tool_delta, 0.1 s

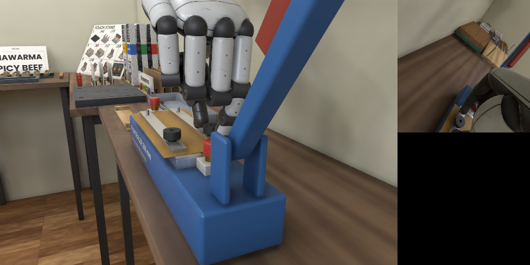R 16 103 377, 0 100 0, 47 0 -88, 18, tips 21 39 177, 21 95 178, 9 61 104, -14 57 93, -30 56 84. Base. Camera 205, 0 31 95, 100 0 0

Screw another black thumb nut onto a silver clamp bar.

R501500500500500486501t499500500i500499500m500500501r500500501l500500500 B500500500
